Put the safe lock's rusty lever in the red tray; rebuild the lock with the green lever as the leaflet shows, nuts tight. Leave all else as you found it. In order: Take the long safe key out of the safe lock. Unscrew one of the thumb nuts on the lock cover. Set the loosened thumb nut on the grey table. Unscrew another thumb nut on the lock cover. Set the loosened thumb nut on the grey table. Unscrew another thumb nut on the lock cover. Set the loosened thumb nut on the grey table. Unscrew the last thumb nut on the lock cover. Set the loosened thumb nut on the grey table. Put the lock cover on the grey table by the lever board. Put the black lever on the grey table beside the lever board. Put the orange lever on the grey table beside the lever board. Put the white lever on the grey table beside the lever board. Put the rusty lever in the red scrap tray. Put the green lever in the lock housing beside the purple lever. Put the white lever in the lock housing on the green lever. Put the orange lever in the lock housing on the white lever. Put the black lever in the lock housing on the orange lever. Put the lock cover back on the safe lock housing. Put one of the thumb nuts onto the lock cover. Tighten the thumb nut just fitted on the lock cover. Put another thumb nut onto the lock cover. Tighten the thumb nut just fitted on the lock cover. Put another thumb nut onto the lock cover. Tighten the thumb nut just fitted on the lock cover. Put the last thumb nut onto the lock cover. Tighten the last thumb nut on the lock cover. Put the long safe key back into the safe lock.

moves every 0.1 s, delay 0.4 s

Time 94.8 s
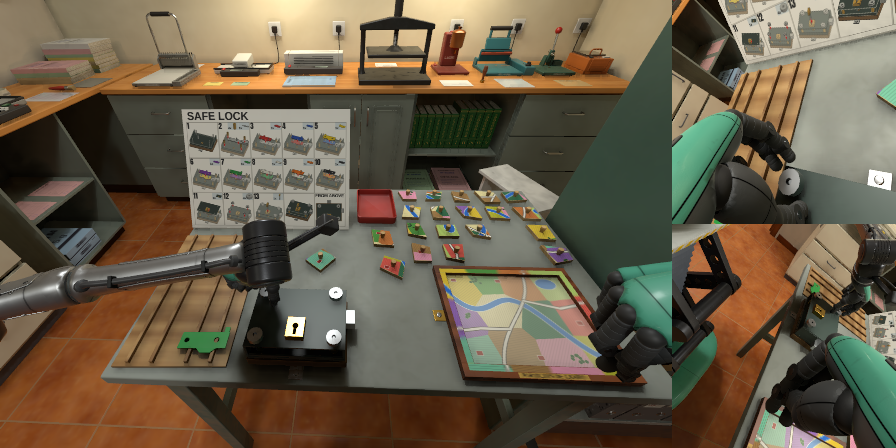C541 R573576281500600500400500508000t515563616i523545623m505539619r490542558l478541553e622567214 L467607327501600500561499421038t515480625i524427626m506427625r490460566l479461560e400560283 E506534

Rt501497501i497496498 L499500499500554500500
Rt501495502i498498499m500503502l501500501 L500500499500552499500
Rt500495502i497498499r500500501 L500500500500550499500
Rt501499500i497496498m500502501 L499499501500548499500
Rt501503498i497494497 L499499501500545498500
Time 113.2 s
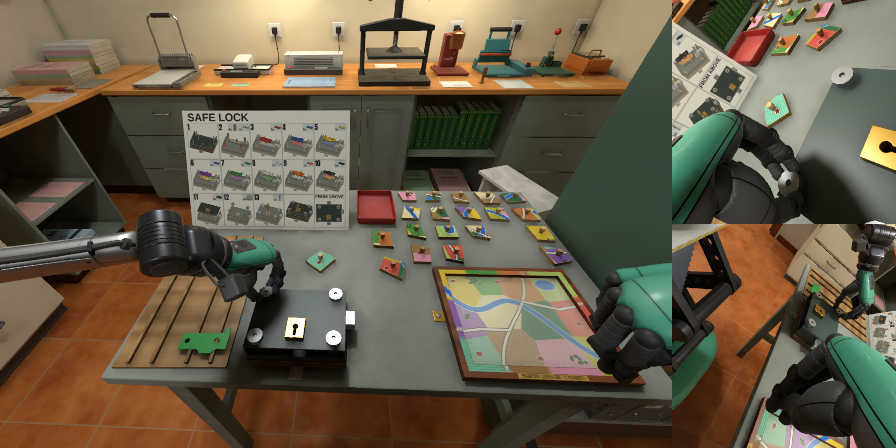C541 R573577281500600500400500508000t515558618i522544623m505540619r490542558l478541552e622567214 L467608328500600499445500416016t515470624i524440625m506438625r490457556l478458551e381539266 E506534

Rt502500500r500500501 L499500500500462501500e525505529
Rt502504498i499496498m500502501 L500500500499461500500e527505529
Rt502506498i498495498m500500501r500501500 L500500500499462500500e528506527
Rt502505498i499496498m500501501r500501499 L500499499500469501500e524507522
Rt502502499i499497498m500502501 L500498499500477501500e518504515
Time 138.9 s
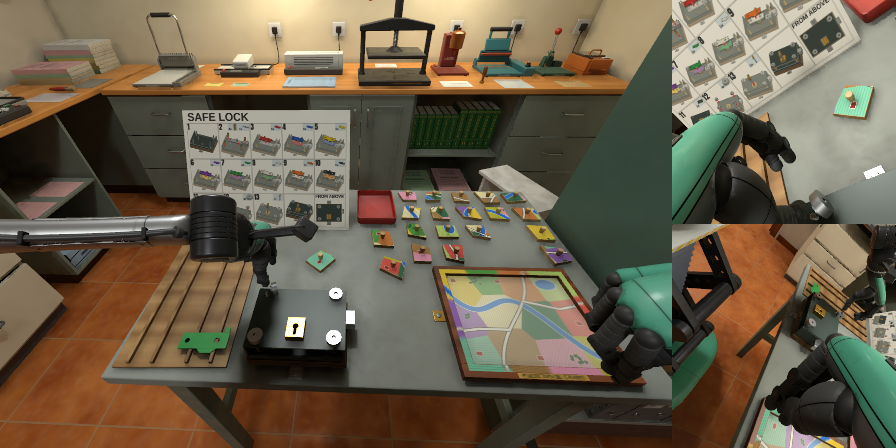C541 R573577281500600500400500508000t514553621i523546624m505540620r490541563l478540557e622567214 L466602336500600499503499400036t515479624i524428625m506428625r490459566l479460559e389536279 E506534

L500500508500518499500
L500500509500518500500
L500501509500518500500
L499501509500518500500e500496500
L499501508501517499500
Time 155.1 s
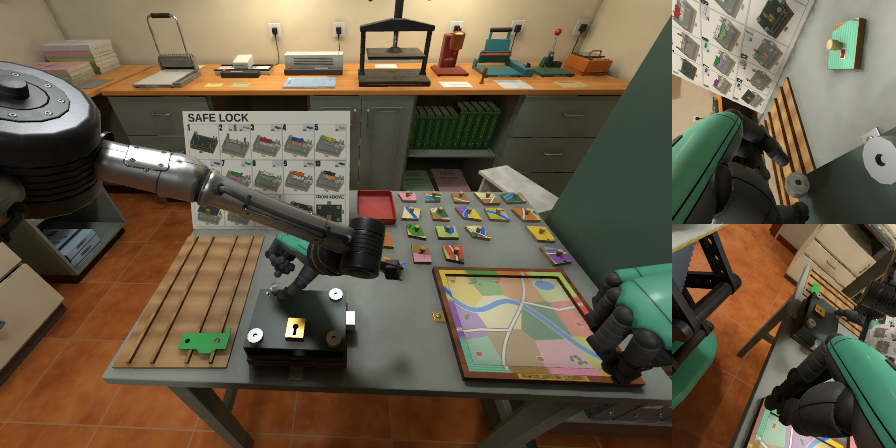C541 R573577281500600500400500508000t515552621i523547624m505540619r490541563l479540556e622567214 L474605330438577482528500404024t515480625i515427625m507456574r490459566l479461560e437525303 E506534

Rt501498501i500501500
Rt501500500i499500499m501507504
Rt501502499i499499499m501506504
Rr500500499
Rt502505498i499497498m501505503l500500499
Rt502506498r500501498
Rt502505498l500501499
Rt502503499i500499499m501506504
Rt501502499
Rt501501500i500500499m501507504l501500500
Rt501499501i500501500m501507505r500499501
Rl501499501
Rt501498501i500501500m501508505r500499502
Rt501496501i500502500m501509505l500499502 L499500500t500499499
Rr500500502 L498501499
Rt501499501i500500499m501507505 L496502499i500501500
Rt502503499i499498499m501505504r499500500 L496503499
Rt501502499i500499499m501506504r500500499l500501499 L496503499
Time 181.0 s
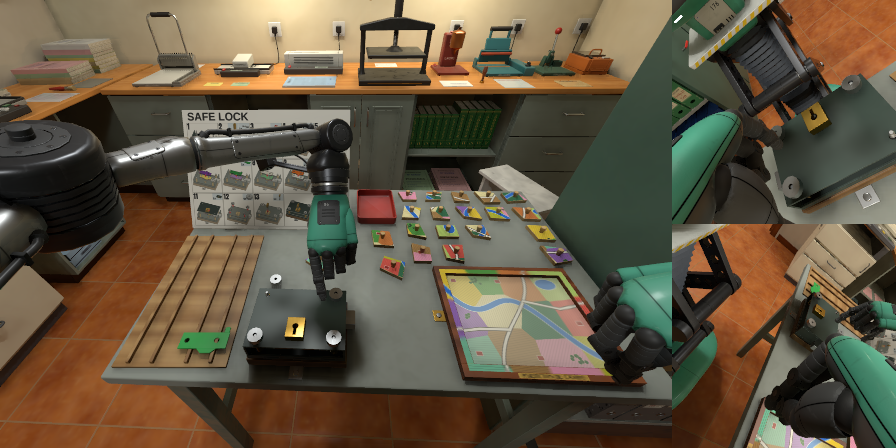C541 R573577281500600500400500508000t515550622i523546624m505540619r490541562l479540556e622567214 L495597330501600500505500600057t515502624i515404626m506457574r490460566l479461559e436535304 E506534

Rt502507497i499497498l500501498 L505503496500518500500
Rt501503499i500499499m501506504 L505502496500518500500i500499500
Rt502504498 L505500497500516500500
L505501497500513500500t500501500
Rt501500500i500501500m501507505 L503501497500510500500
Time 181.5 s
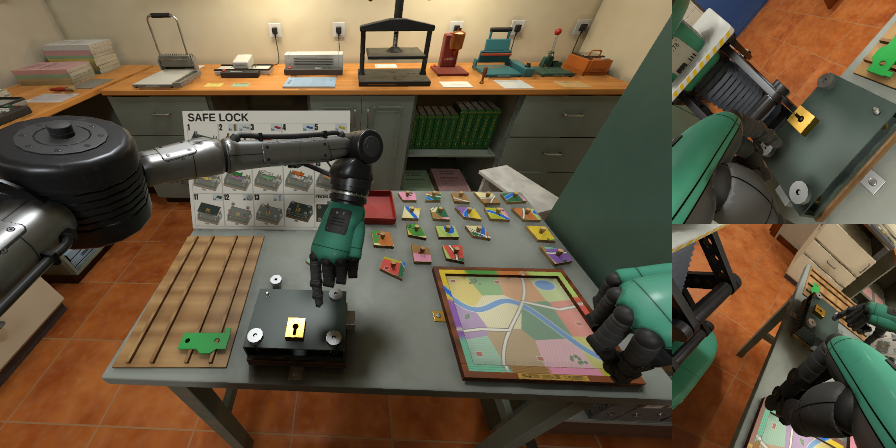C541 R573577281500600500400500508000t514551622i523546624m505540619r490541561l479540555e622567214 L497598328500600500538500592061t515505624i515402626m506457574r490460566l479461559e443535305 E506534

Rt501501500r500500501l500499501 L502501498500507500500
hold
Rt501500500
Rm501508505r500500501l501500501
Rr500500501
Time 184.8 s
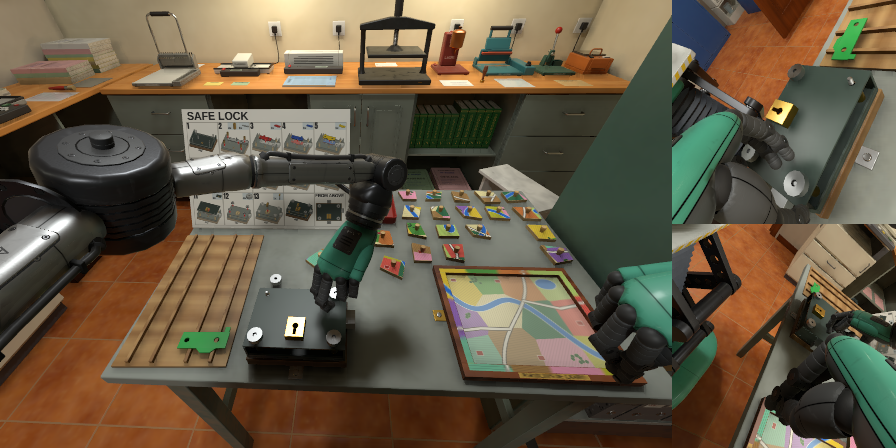C541 R573576281500600500400500508000t515550622i523546624m505540619r490541561l479540555e622567214 L500606326501600500558500582041t515483625i523426626m506426625r490460566l479461559e449537305 E506534

Rt501498500i500501500m501508505 Lr500500501
Rt501493502i501505501m501509505r500500501l501499501
Rt501496501i500503500m501506503r500500503l501499502
Rt501502500i500500499m500504502r500500502
Rm500503502r500501500l500501500
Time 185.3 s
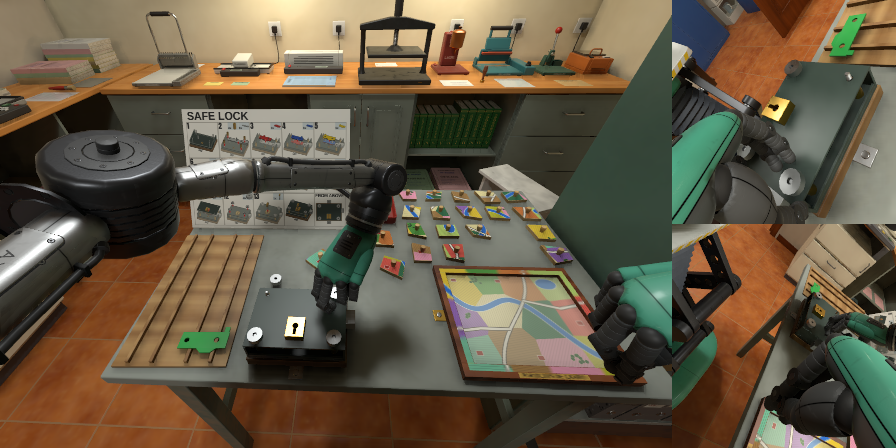C541 R573576281500600500400500508000t515551622i523546624m505543621r490541561l478541555e622567214 L500607326501600500558500581036t515479624i523428626m506428625r490459566l479461559e449538305 E506534

Rt501501500r500500498l500500499
Rt501496501i500502500m501505503r500500499
Rt501495502i500503501m501506504r500500501l500499501
Rt501497501i500502500m501505503r500500502
Rt501500500i500500499m500504502r500500501
Rr500500499l500500499
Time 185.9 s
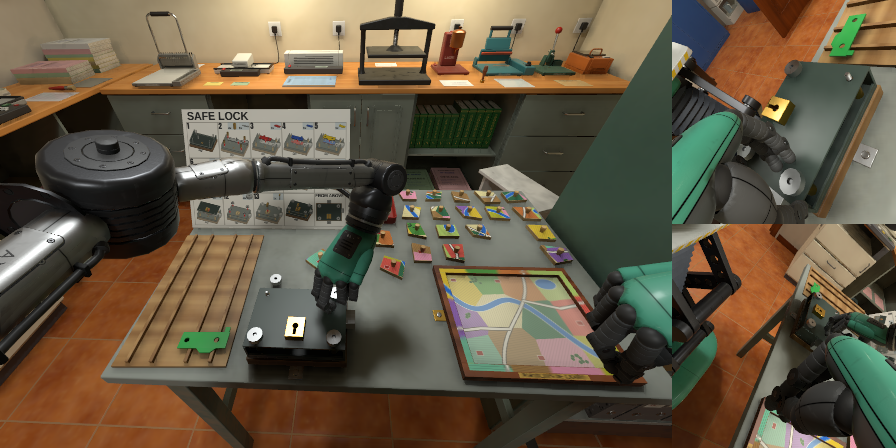C541 R573576281500600500400500508000t515551622i523546624m505543621r490541562l479540556e622567214 L500607326501600500558500581036t515479624i523428626m506428625r490460567l479460559e449538305 E506534

hold
Rt501501500l500501499
Rr500500499
Rl500501499
Rt501499500i500501500
Rt501498500l501500500
Rt501499500r500500501
Rt502504499i499499499m501502502r500501500
Rt502506498i499498499m500502501r500500499l500500499
Rt502504498i500499499r500500498
Rt501501500i500500499m500504503
Rt502503499i500499499m501503502
Rt502503499
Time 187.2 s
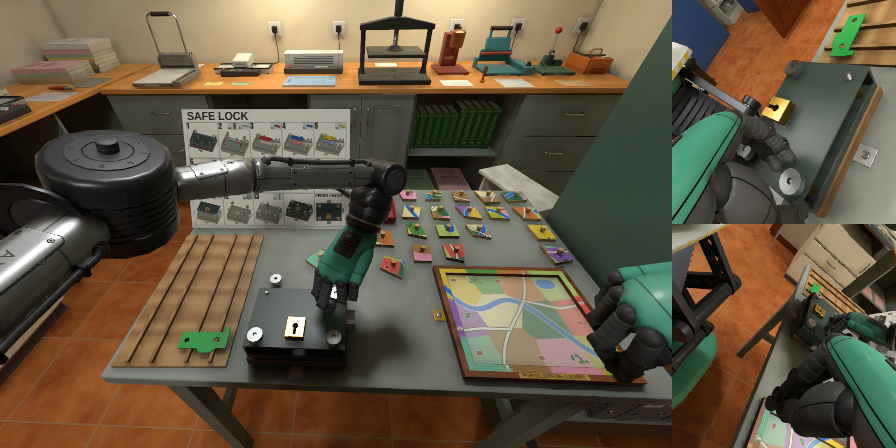C541 R573576281500600500400500508000t514551622i522546624m505542621r490541561l479540555e622567214 L500607326501600500558500581036t515479624i523428626m506428625r490460567l479460559e449538305 E506534

Rt501498501i500502501m501505503 Lt500497500i500503500m500503500
Rt501495502i501503501m501506504r500500502l500500501 L498500500t500496499m500502499r500500499
Rt501497501i500502500m500505503r500500503l500499502 Lt500491499i500505499m500504499r500500497l500500498
Rt501497501m501506503r500500502 Lt500496500i500505500m501505500r500500499l500501500
Rt500496501i500502500m501505502r500500502l500499502 Lt500498501i500505500m501504501r500500501
Rt500503498i500499499m500501500r500500501l500500501 Lt500503500i500504500m500504500
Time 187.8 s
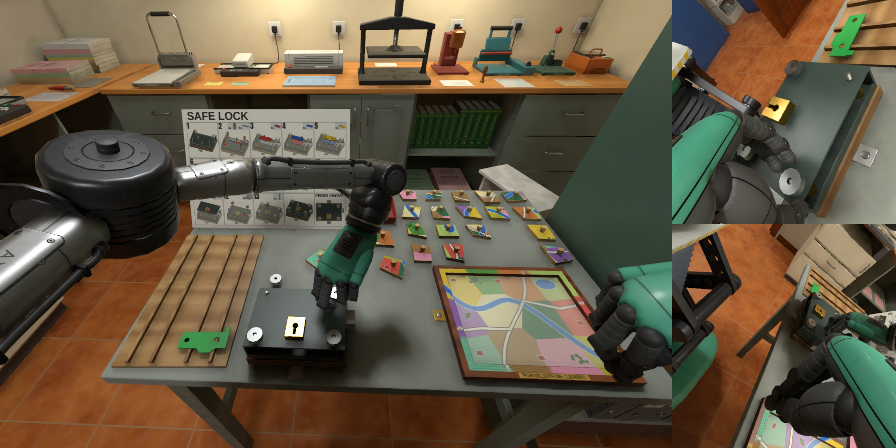C541 R573576281500600500400500508000t515551622i523547625m505543621r490541561l479540555e622567214 L499607326501600500558500581031t515477624i523430626m506430625r490460566l479460559e449538305 E506534

Rt501501500i500501500m501502501r500500499l501501500 Lt500503500i500505500m500505500
Rt501505498i500500499m500499499 Li500505500m500505500
Rr500500498l500500499 Li500505500m500505500
Rt501501500i500503501m500501501r500500499 Li500506500m500505500
Rt501503499i500502500m500499500 Lt500496499i500502499m500501499
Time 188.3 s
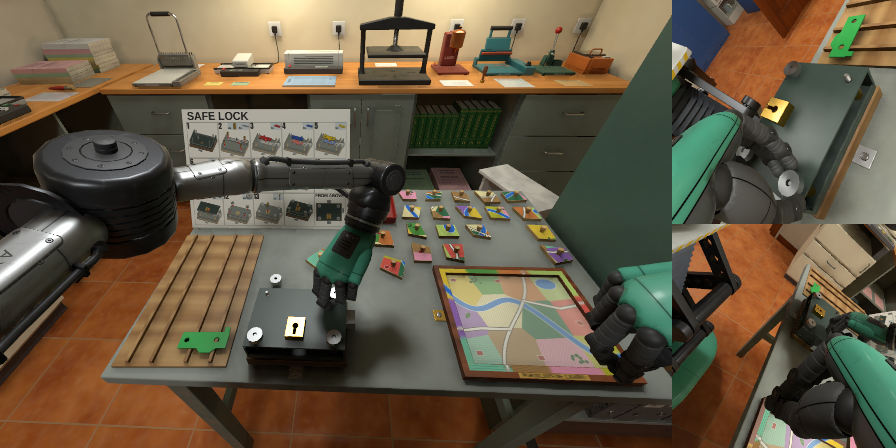C541 R573576281500600500400500508000t515548623i523545624m506547624r490541564l479539557e622567214 L499607326501600500558500581023t515475624i523437625m506437625r490460566l479461559e448538305 E506534

Rt501502499m501500500 Lt501490498i499503498m500503498r500500498l500499499
Rt501501500i500502501m500501500 Lt501485497i499505498m499506497r500500497l501500497
Rr500500501 Lt501488498r500500497l501499497
Rt501504498i500500499m499499499r500501500 Lr500500497
Rt501505498m500498499r500500499l500501499 Li499506498r500500497l500500498
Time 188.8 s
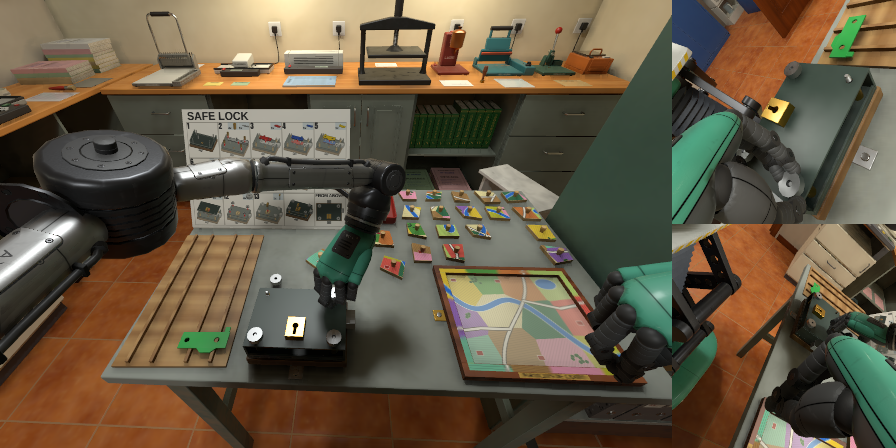C541 R573576281500600500400500508000t515549622i522545624m506547624r490541562l479539556e622567214 L499608326501600500558500581016t515472624i524442625m507441625r490460566l479461559e448538305 E506534

Rt502506498i500498499m500497499 Lt500490497r500500497l500500498
Rt502506498r500500498l500501499 Lr500500497l500500498
Rt501500500i500502500m500501500r500500499l500500499
Rt501495502i501505502m500503501r500500502l500499501 Lr500499497l500499498
Rt501497501i501504501m500502501r500500503l500499502
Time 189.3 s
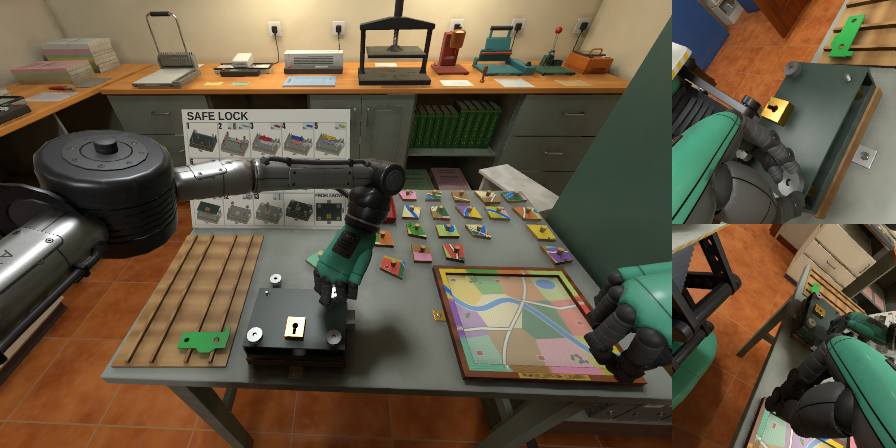C541 R573576281500600500400500508000t514550622i522545624m506547624r490541561l479540556e622567214 L499607326501600500558500581013t516471624i524443625m506443624r490460561l479461555e448538305 E506534

Rt502505498i500500499m500498499r500500502
Rt501507497i499498498m500497498r500500499l501500500 Lm500504499r500499498l500499499
Rt502511495i498495498m500494497r500500498l500501498
Rt502514493i498494497m499492495r500500497
Rt502512494i498494498m499493496r500500497l500500498 Lt499489497r499498499l500499499
Rt502510495i499495498m499494496r500501498l500501498
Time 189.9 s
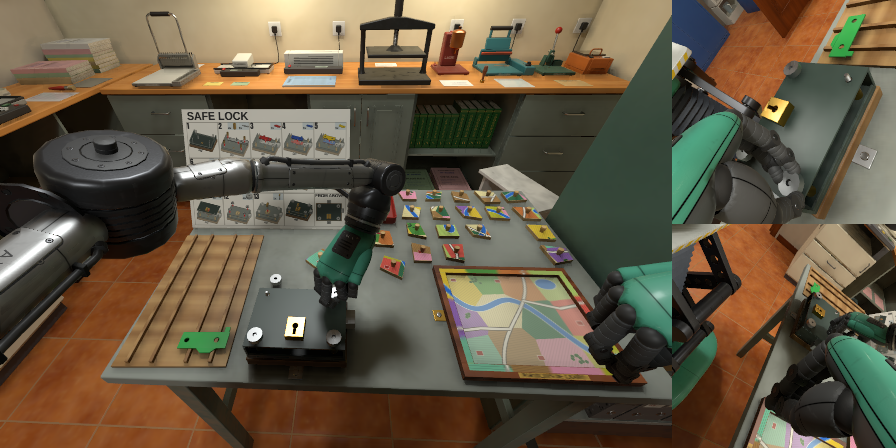C541 R573576281500600500400500508000t515550622i523547624m506548624r490541563l479539557e622567214 L499608326501600500558500582013t516471624i524443625m506443624r490459557l479459552e448538305 E506534

Rt503513494i499494497m500493496r500501498l500501498
Rt503511495i499495497
Rt503512494i498495497l500500499
Rt503512494m500492496r500501499 L500500500501497500500
Rt503514493i498493497m500492495l500500499 L500500500500493500500
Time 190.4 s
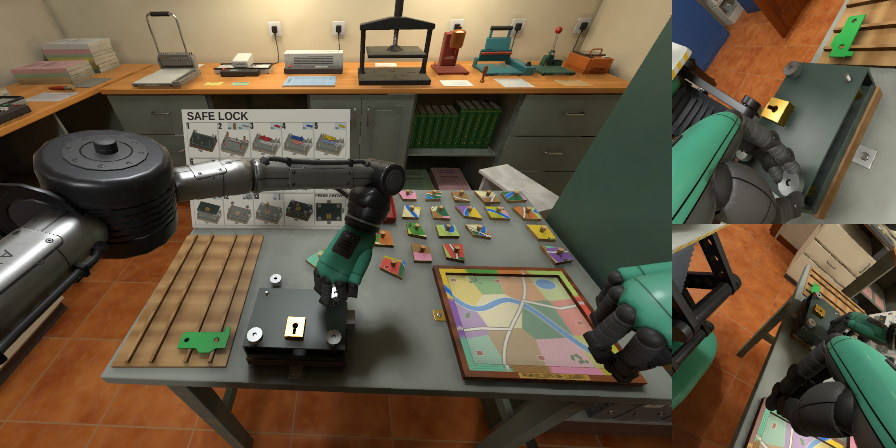C541 R573576281500600500400500508000t514552621i523546624m505548624r490542559l478541553e622567214 L499607326501600500558500582013t515471624i524443625m506443625r490457556l478458551e448538305 E506534

Rt503514493i498493497m500492495 L500499500500488500500
Rr499500499 L500499500500484500500
Rm501498499 L500500500500481500500
Ri498493497l500501499 L500499500500481500500e491500500
Rr500501499 L500499500500481500500t503490498e490499500
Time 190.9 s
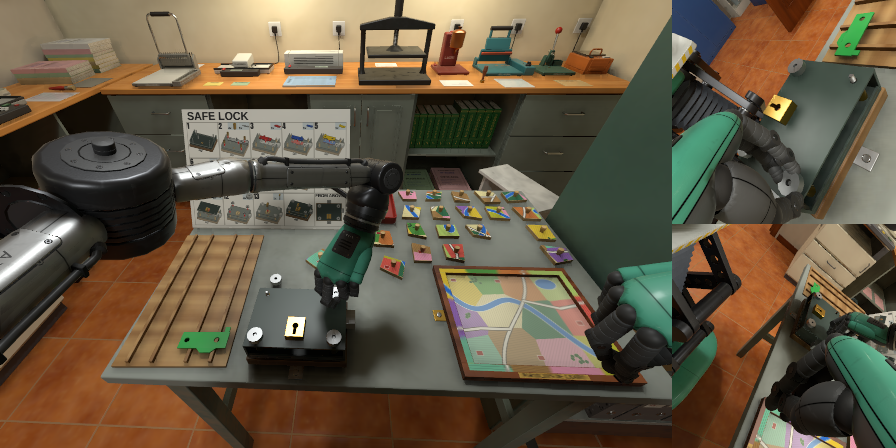C541 R573576281500600500400500508000t515557619i523545623m504542620r490543557l478541552e622567214 L499607326500600500550500587013t514470624i524443625m506442625r489457556l478458551e447539305 E506534

Rt501504498i498496499m500501501 L500499500500481500500e488500499
Rt500501499i498498499m500502501r500500501l501499501 L500500499500481500500t504492498e487502499
Rt500500499i498498499m500502502 L500500500500481499500e486501499
Rt501503499i498496498m500502502r500499502l501499502 L500500500500484499500
Rt502508496i498494497m500499500r500500501l500500501 L500500500500488500500m500504498
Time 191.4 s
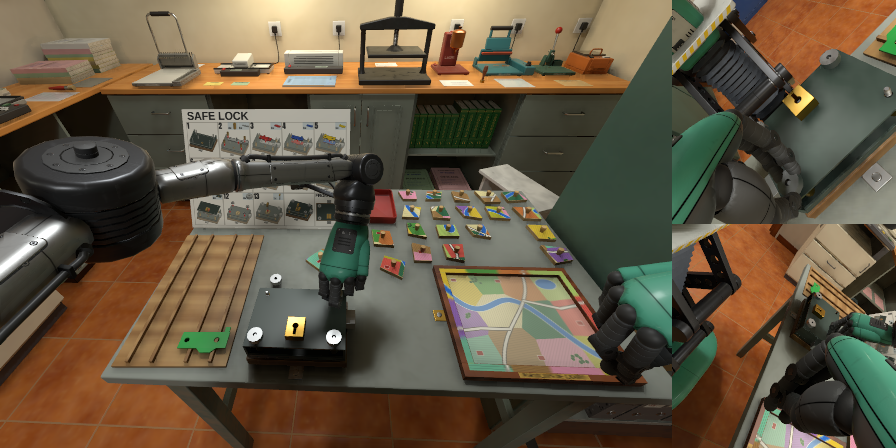C541 R573576281500600500400500508000t516558619i524546624m505541620r490543556l478542551e622567214 L499607326500600500517500598012t513470624i524444625m506442625r489457556l478458551e442540304 E506534

Rr500500499l500501500 L500500500500493500500
Rt501505498i499496498m500501501r500500499l500500499 Lt503491498
hold
Lt503490498i498506498
Rt501503498
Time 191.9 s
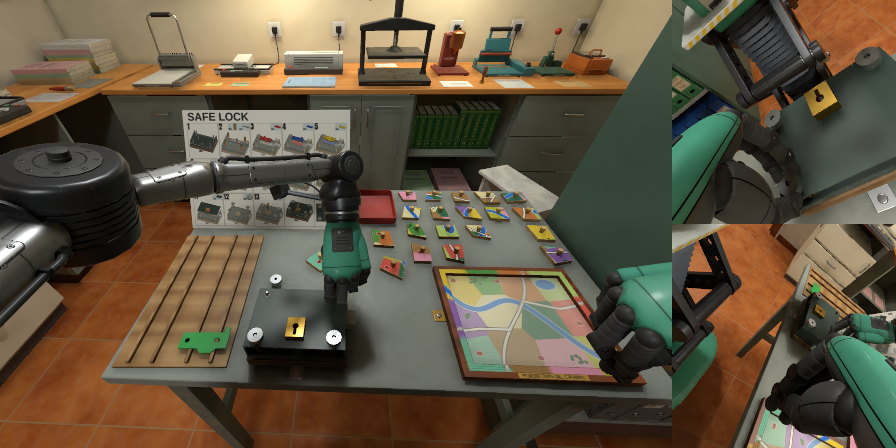C541 R573577281500600500400500508000t516557619i523545623m505541620r490543558l479541553e622567214 L499608327500600500492500600012t514470624i524443625m506442625r489457556l478458551e437540304 E506534

Rm500502501r500500501l500500501
Rm500501500 Lt503490497
Rt501506497i498495498m500500499 Lt503489497m500505498
Rt502508495i498494497m500499499r500500499l500500499 Li499507497
Rt502509495
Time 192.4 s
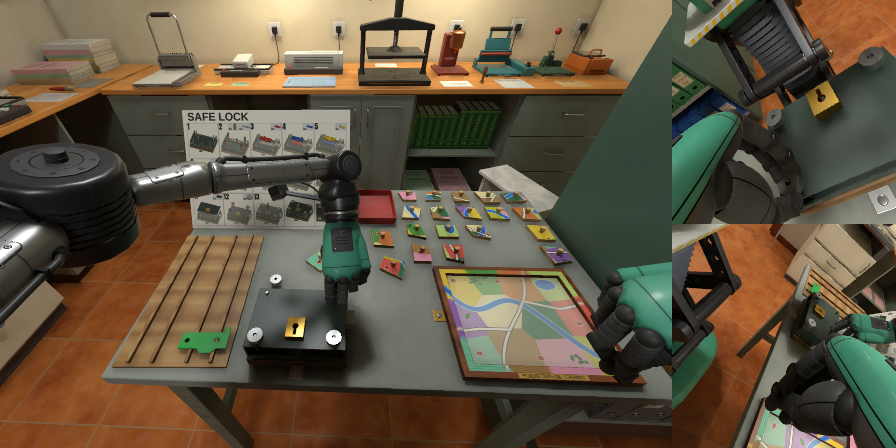C541 R573577281500600500400500508000t516557619i523545623m505541620r490542558l478541552e622567214 L499608327500600500492500600012t514470624i523443625m506442625r489457556l478458551e437540304 E506534

Rt502509495i498493497m500498500
Rt502509495r500501499l500501499 Lt503488497
L500500500500498500500
Rt502506497i497496498m501500500 L500499500500494500500
Rt501505498l501500500 L499499500500489500500
Rt501503498i498497498m500501500r500499500l501499501 L499499500500485500500
Rt501502499i499498499m500503501r500499501 L499499500500485500500
Rt501505498i499497499m500501501 L499499500500488500500
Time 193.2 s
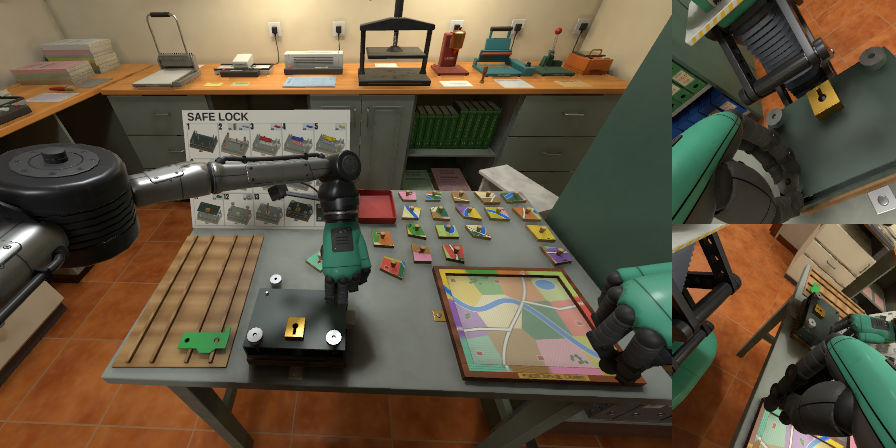C541 R573577281500600500400500508000t516558618i523545623m505541621r490543556l478542551e622567214 L499608327500600500488500599012t515470624i524443625m506442625r489457556l478458551e436541304 E506534

Rt502510495i498494498m500499500 L500499500500493500500
Rt502509496i498495498r500501499l500501500
Rt501503498i499497498m500501501
Rt501501500i500498499m500502502r499500500l500500501
Rt502503498i499497498m500502501r500499501
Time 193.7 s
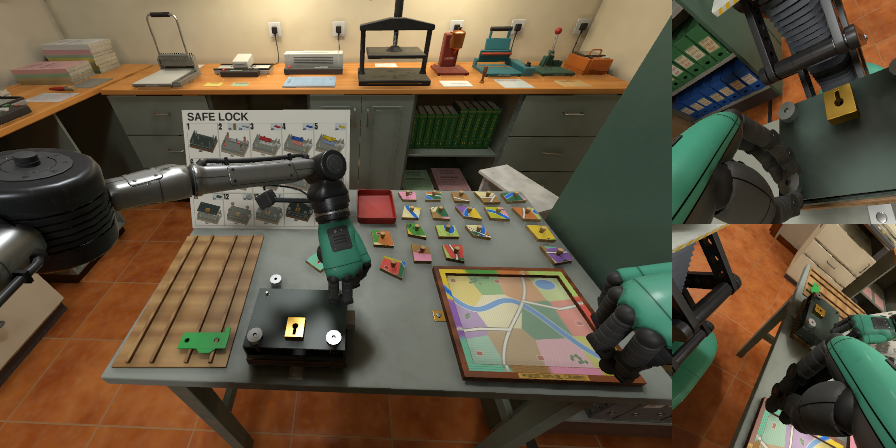C541 R573577281500600500400500508000t515558619i522545623m505541620r490542557l479541552e622567214 L499608327500600500467500594012t514470624i524443625m506442625r489457556l478458551e431541303 E506534

Rt502506497i499496498m501500500l500499500
Rt502505497
Rt501506496m500499500r500500499l500500499
Rt500502499i499499500m500502502
Rt500504498i499498500m500502501r500501500l501500500
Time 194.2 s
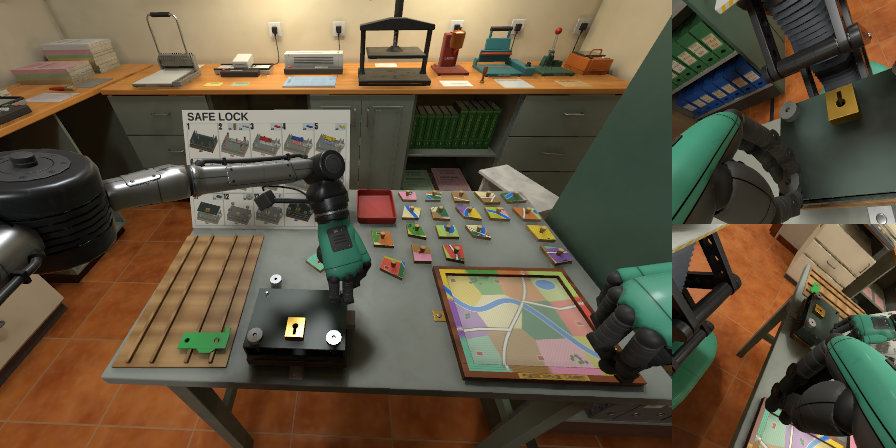C541 R573577281500600500400500508000t516558619i522544623m505541620r490542558l478541552e622567214 L499608327500600500467500594012t515470624i524443625m506442625r489457556l478458551e430541303 E506534

Rt501506497i498497499m500501500 Lt504489497i498508497m500506497
Rt501504498i499498499m500501501
Rt501505498i498497498m500501501
Rt502506497i499496498m500500501
hold
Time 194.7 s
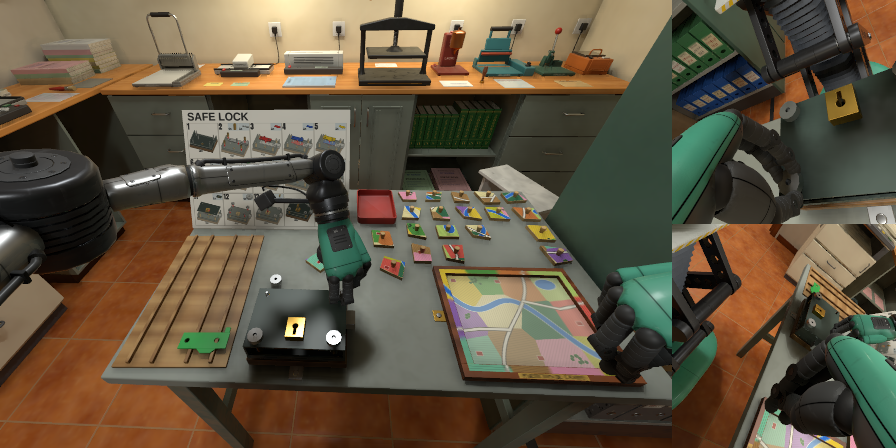C541 R573577281500600500400500508000t516558619i523544623m505541620r490543557l479541552e622567214 L499608327500600500467500594012t515470624i524443625m506442625r489457556l478458551e431541303 E506534

hold
Rt501503498i498497499m500501500
Rt501502499m500502500
Rt501503499m500501501r500499500
Rt502506497i498495498m500500501
Ri499495498r500500499
Rt502503499i499496499m500502501
Rt502502499i499497498r499500500
Rt501499500i499497498m501503501r500500501l500500501
Rt501500500i499497498m501503502
Rt502506497i498495498m500500501
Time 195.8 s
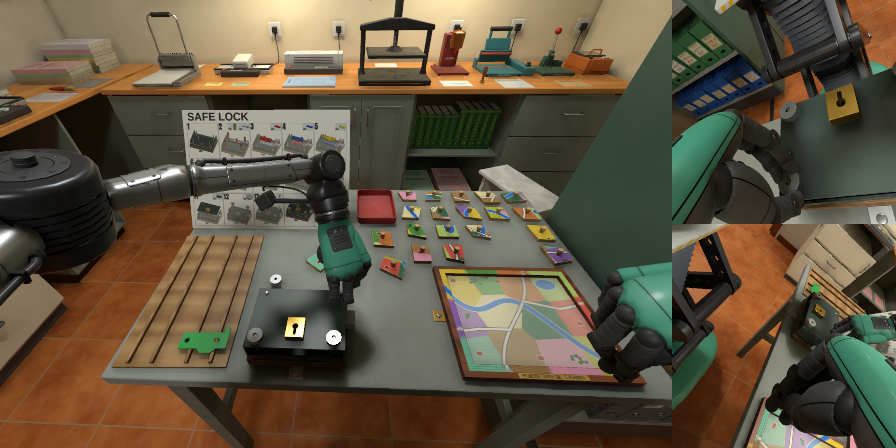C541 R573577281500600500400500508000t515558619i523546624m505541620r490543557l479541552e622567214 L499608327500600500467500594012t515470624i524443625m506442625r489457556l478458551e430541303 E506534

Ri498495498
Rt501504498i499496498m500501500
Rt501502499i499497498m500503501
Rt501503499i499496499m500502501
Rt502507496i498495498m500499500
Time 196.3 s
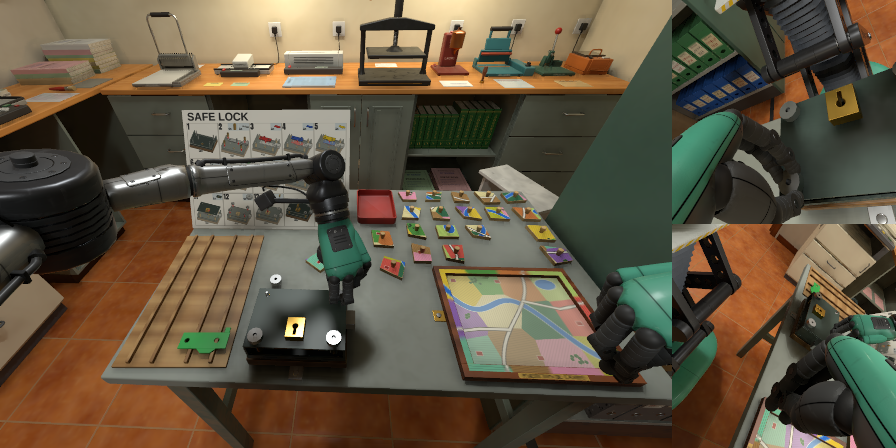C541 R573577281500600500400500508000t515558619i522545623m505540620r490543558l479541553e622567214 L499608327500600500467500594012t515470624i524443625m506442625r489457556l478458551e430541303 E506534

Rt501504498i498495498m500501501r500500499l500500499
Rt501500500i498497498m501503502
Rt501502499i499496498m500502501r500499500l501500500
Ri499496498r500500501l500500501
Rt501504498m500501501
Rt501505497i498495498
Rr500500499l500500499 L499499500500499500500
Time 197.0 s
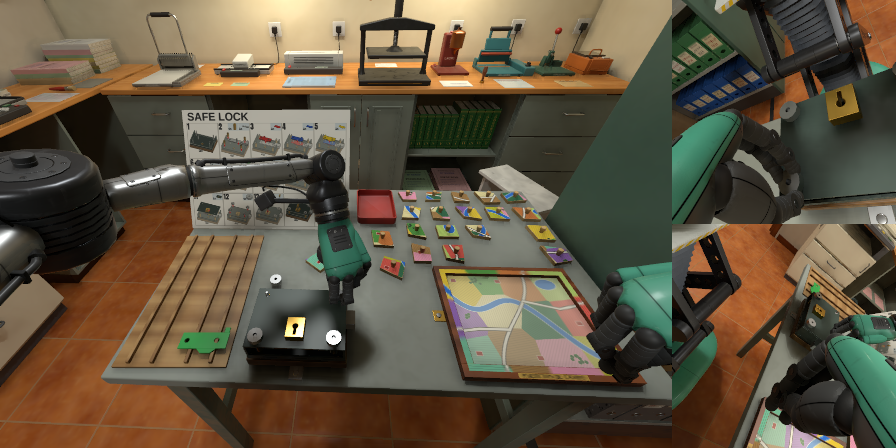C541 R573577281500600500400500508000t516558619i523545623m505541620r490542558l479541552e622567214 L499608327500600500467500594012t515470624i524443625m506442625r489457556l478458551e430541303 E506534

Rt501504498i498496498 L499499500500494500500e494497499
L500499500500487500500t503490497i498507498m500505498e488496498
L500499500500477500500m500504498e479497495
Rt502505497i499495498m500501500 L500499500500468499500t502490497e471498491
L499499500500464499500e467497488
Rt502506497 L499500500500463500500t502491497e468495487
Rm500500501l500501500 L500500500500462500500e469493487
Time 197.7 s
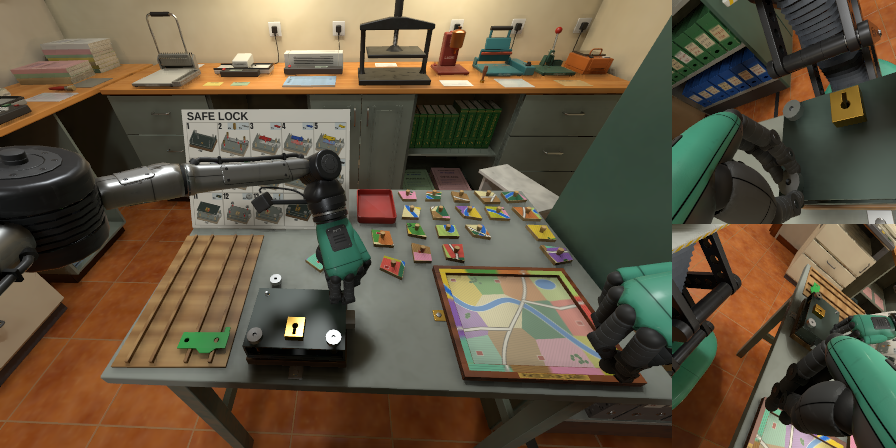C541 R573576280500600500400500508000t515558619i522545623m505541620r490542557l478541552e622567214 L499607327499600500455499589012t516470624i524443625m506443625r489457556l478458551e426540302 E506534

Rm500499500 L500500500500462499500e471491486
Rt501504498i498496498m500500501 L500499500500462499500e475488486
Rt501503499m500501501 L499499500500463500500e481483488
L500500500501464500500e487478491
Rt501502499 L500500500501465500500
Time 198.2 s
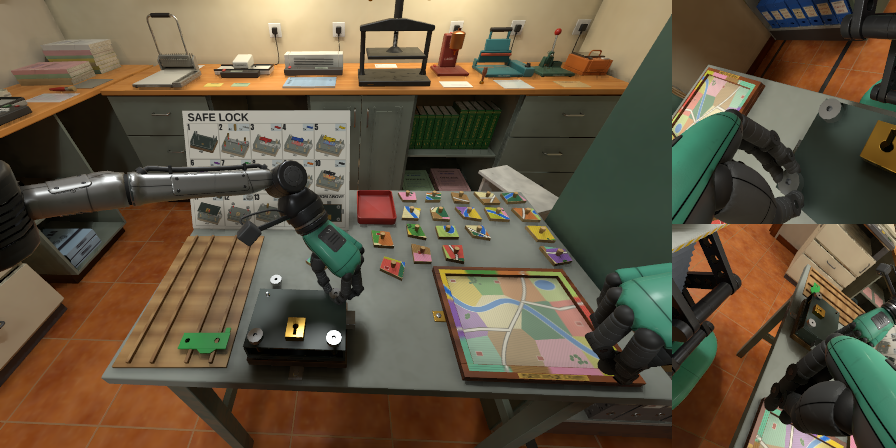C541 R573577281500600500400500508000t516559618i523545624m505541620r490542557l478541552e622567214 L499608327499600500409499542013t515470624i524443625m506442625r489457556l478458551e410537296 E506534

Rt501501499i499497499m501502501l501499501 L499500500500466500500e497477495
Rr500500501 L499500499499468500500e497490496
L499500499499469500500e494507497
Rt500501500 L500501499500467500500e496515499
L500501499500464501500e501516503
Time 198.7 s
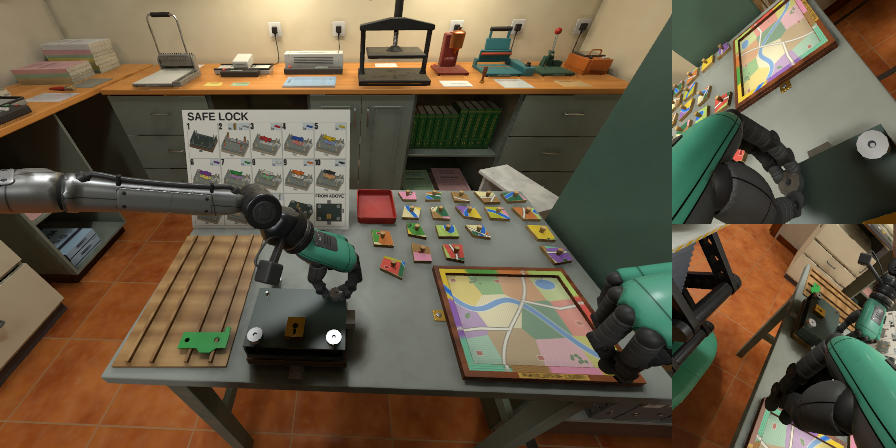C541 R573577281500600500400500508000t515558619i523545623m505541621r490542557l478542552e622567214 L499608327499600500402500478013t516470623i524443625m506442625r489457556l478458551e404526291 E506534

Rt500501500i498498499m500503502 L500500500500462501500e508512507
Rt500498500i499499499m500504502 L500500500500462500500e513511510
Rt500499500i499498499m500503502r500500501l500500501 L500499500501462500500e519508512
Rt501503498i498496498m500501501 L500500500500462501500e525508515
Rt502508495i498494497m500499499r500500499l500500499 L500500499500462501500e529507516
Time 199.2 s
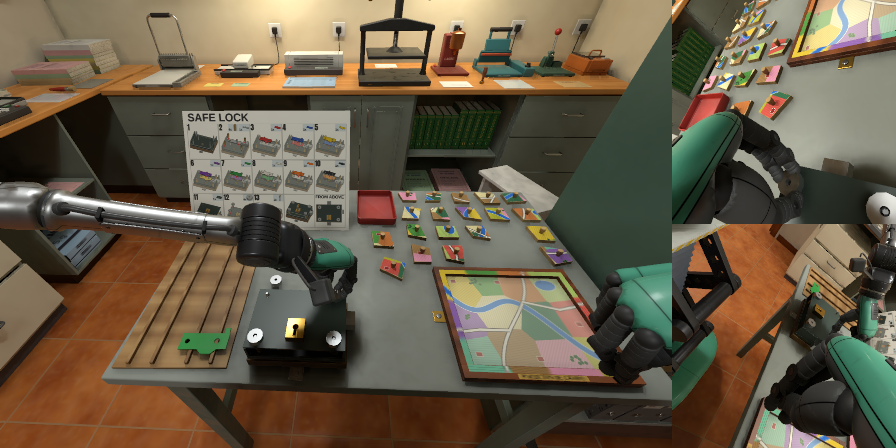C541 R573577281500600500400500508000t516558619i523546624m505541620r490542558l479541553e622567214 L499608327500600499432499427013t515470623i524443625m506442625r489457556l478458551e404531292 E506534

Rt502507496l500501499 L500500499500462501500e532508515
Rt502508496r500501498l500501498 L500499499499461501500t501491498e533508514
Rt502509496i498494498m500499500 L500499499499461501500e535504513
Rr499501498 L500500499499462501500e535505511
Rt501504498i498496498m500501501 L500500499499462501500e533508508
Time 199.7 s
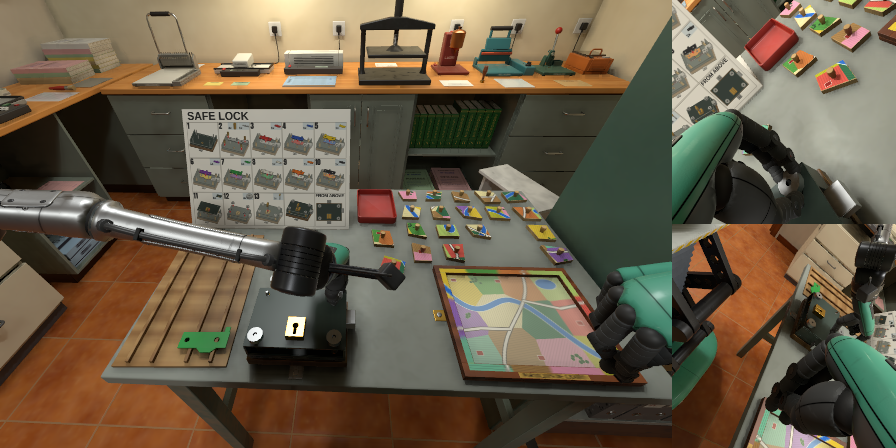C541 R573576281500600500400500508000t516558618i522545623m505541620r490542558l479541553e622567214 L499607326501600500494500400013t515470623i524443625m506442625r489457556l478458551e416535298 E506534

Rt500497501i498498499m500503502r500499500l500500501 L500500499499462501500e531511506
Rt500498501r500499502l500499501 L500500499499464501500e530502505
Rt501503498i498496498m500501500 L500500499499470501500e526493504
Rt502504498i498495498 L500500498499477501500e520491502
L500500498499487501500e512495501
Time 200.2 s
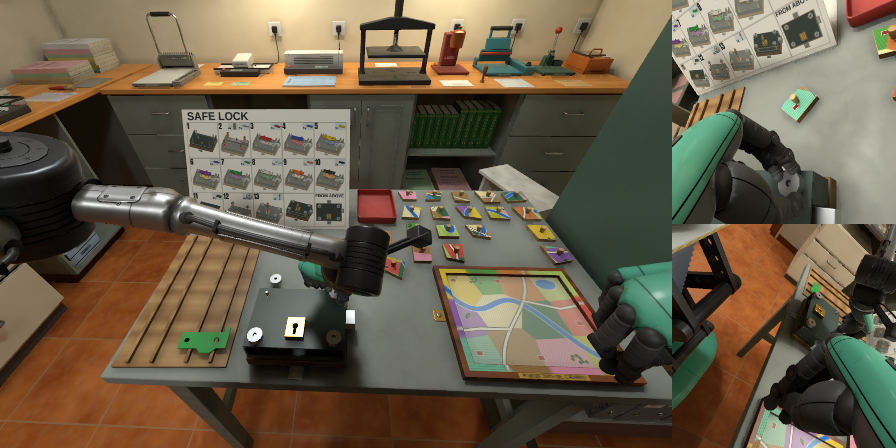C541 R573577281500600500400500508000t516558619i523546624m505541620r490543556l478542551e622567214 L499607326502600500559499419013t514471624i524443625m506442625r489457556l478458551e432539303 E506534

Rt502507496i498494497m500499500r500500499l501501500
Rt502506497m500500501
Lt503490498
hold
hold
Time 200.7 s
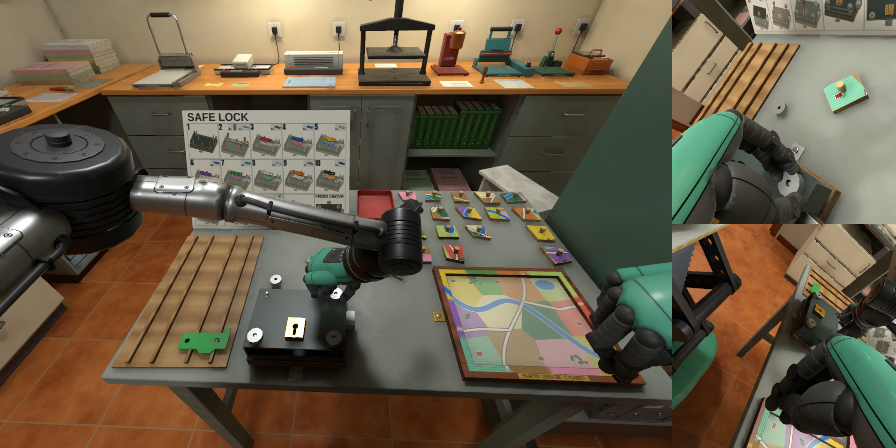C541 R573577281500600500400500508000t515558619i522546624m505541619r490542558l478541552e622567214 L499608326501600501586500449013t514471624i524443625m506442625r489457556l478458551e440536304 E506534

hold
hold
hold
hold
hold
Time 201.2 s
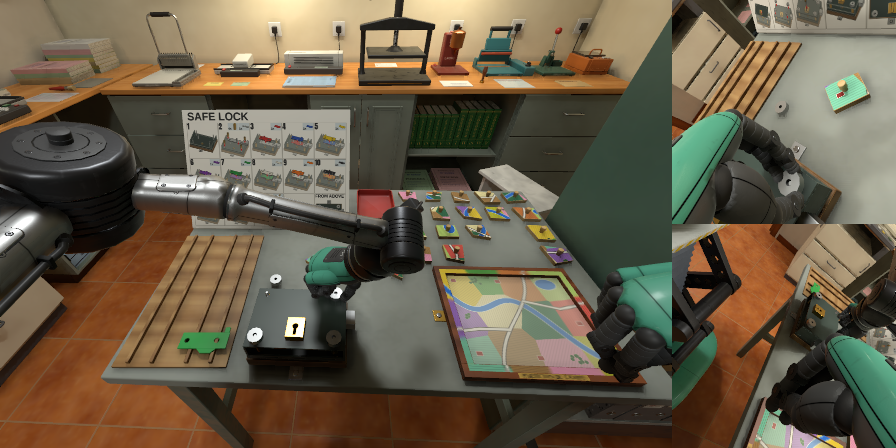C541 R573577281500600500400500508000t515558619i522545623m505540620r490542557l479542552e622567214 L499607326500600500586500449013t515470624i524443625m506442625r489457556l478458551e440536304 E506534

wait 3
Lt501495499i499504499m500502499
Lt499500500i500501500m500501500
Lt500501500i500499500m500499500
Lt500502500i500499500m500498500
Lt500502500i499498500m500498500
L500500500t500503500i499498500m500497500
Lt500508500i500487499m500489500r500502504l500502503
Li500485498m500489500l500501503
Lt500504500i500489499r500502507l501502505
Lt500500501i500498500r500500504l500501503
L500499500500504500500t500500501i500501501m500498500r500500504l500500503
L500499500500511500500l500500503
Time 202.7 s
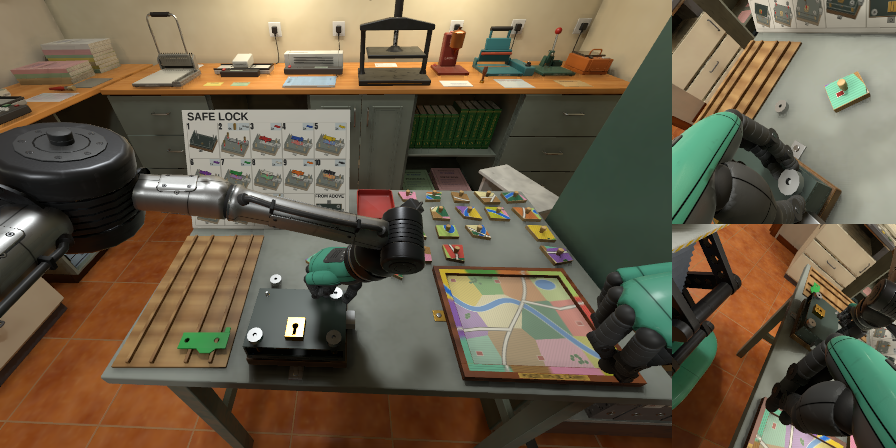C541 R573577281500600500400500508000t515558619i522545623m505540620r490542557l479542552e622567214 L499608326500600500586500449030t515477624i524433625m506433625r490458558l478459552e440536304 E506534

L500499500500524500500t500500499r500500502l500500502
L500500500500539500500t500500499r500500502e476486497
L499500500500548500500l500500501e467482494
L499500500500551500500r500501501l501501501e461484490
L499499499500551500500l501501501e457486487
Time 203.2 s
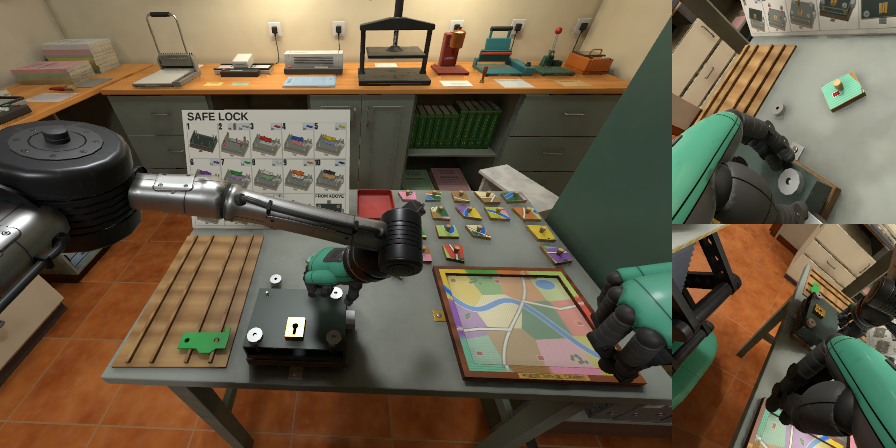C541 R573577281500600500400500508000t515558619i522545623m505540620r490542557l479542552e622567214 L499607326500600500580500440038t515480625i524427625m506427625r490459564l478460558e437535304 E506534

L499499499500551499500e456489483
L499500499500552499500e457493481
L499499501500552499500e462491480
L499501500500550499500e473491483
L500499501500547499500
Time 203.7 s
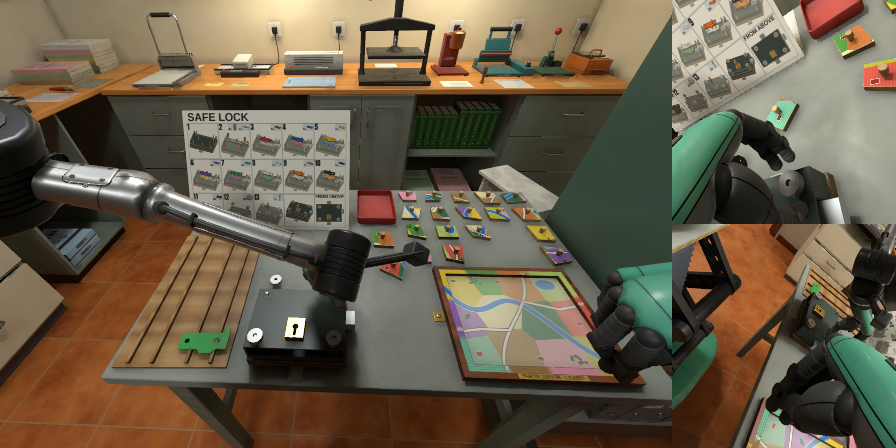C541 R573576281500600500400500508000t515558619i522545623m505540620r490542557l479542552e622567214 L498607326499600499504499400038t515480624i524427625m506427625r490460566l479461559e418527299 E506534

Re500500499 L500499500500543499500e500474494
L500499501500534499500
L500498503500526499500e506489500
L500499503500523499500e494513500
L500500501500524499500e486532500
